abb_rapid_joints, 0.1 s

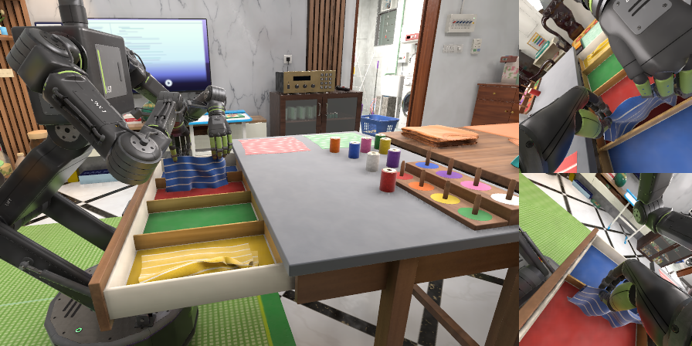R joints 45 25 -73 127 59 -72 -9, 240 47 754, 0 0 -100, -16 99 0, 0, tips 15 43 123, 21 56 125, 4 54 124, -13 50 122, -28 53 109. L joints 34 34 -44 115 67 -78 -26, 379 68 754, 0 0 -100, -15 99 0, 0, tips 15 -43 122, 21 -57 125, 4 -58 125, -12 -54 121, -28 -56 109. Torso joints 311. Base. Camera 495 -945 1041, 3 94 -33, 100 -4 -2
T_ROB_R: MoveAbsJ [45.0,25.0,-73.4,127.0,59.4,-72.1,-9.1], vmax, fine, tool0;
T_ROB_R: g_MoveTo 0.0;
T_ROB_R: Set_thumb [15.4,42.8,122.6];
T_ROB_R: Set_index [21.3,55.8,125.4];
T_ROB_R: Set_middle [4.3,54.2,124.3];
T_ROB_R: Set_ring [-12.6,50.3,122.1];
T_ROB_R: Set_little [-27.9,52.6,109.0];
T_ROB_L: MoveAbsJ [33.7,34.5,-43.5,115.1,67.2,-78.2,-26.3], vmax, fine, tool0;
T_ROB_L: g_MoveTo 0.0;
T_ROB_L: Set_thumb [15.3,-43.3,122.3];
T_ROB_L: Set_index [21.5,-56.5,124.7];
T_ROB_L: Set_middle [4.1,-58.0,124.9];
T_ROB_L: Set_ring [-12.4,-53.7,121.2];
T_ROB_L: Set_little [-27.5,-55.6,109.2];
Set_torso [310.9];
Set_base [0.0,0.0,0.0];

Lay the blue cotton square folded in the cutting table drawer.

T_ROB_R: MoveAbsJ [44.0,22.9,-74.8,124.9,57.0,-71.2,-9.1], vmax, fine, tool0;
T_ROB_R: Set_thumb [16.6,50.6,119.7];
T_ROB_R: Set_index [20.6,49.4,123.2];
T_ROB_R: Set_middle [4.4,52.8,123.6];
T_ROB_R: Set_little [-27.8,52.6,109.0];
T_ROB_L: MoveAbsJ [31.8,36.1,-43.1,114.6,67.5,-76.5,-28.6], vmax, fine, tool0;
T_ROB_L: Set_thumb [16.2,-50.1,119.6];
T_ROB_L: Set_index [20.9,-51.4,123.0];
T_ROB_L: Set_middle [4.6,-55.4,123.7];
T_ROB_L: Set_ring [-12.4,-54.5,121.3];
T_ROB_L: Set_little [-27.6,-55.5,109.2];
Set_base [0.1,-0.2,0.0];
